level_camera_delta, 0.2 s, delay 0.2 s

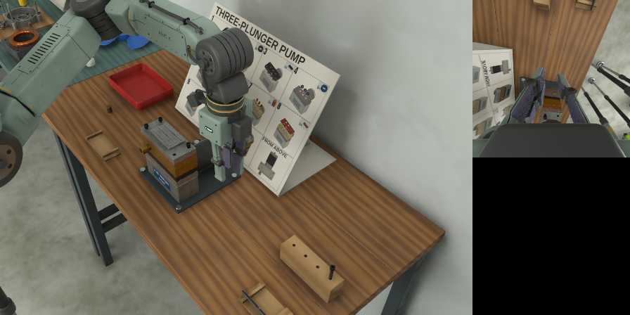R -23 652 659, -1 100 0, -66 0 -75, 24. Base. Camera 826, -1 69 72, 100 1 0

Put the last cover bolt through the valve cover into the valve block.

R575515435500509499500
